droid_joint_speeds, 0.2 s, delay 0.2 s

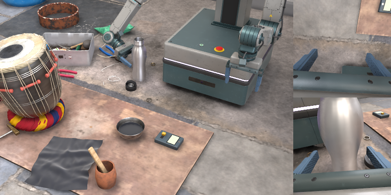R joints -15 30 51 112 -87 -139, 241 -376 104, 20 93 -30, 98 -21 0, 109. L joints 7 0 107 0 -114 0, 474 240 300, 0 0 -100, 0 -100 0, 110. Torso joints 287. Camera 1726 506 1137, -70 -39 -59, -49 87 0

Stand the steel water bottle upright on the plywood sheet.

[0.03, -0.05, -0.04, -0.05, 0.01, -0.02, 0.01, 0.00, 0.00, 0.00, 0.00, 0.00, 0.00, 0.00, 0.000]
